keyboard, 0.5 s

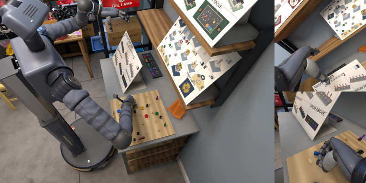R -102 1075 677, -40 88 27, 57 0 82, 0, tips 17 36 106, 19 54 107, 6 44 72, -10 40 64, -22 39 57. L -111 590 918, 40 91 9, -89 41 -21, 96, tips 15 12 123, 21 -106 124, 4 -106 125, -13 -107 122, -28 -104 102. Base. Camera 1082, -1 81 58, 100 1 0

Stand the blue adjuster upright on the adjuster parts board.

R> r8 k2 l3 index 0 0 1 middle 0 0 -4 ring 0 1 -4 little 0 1 -3
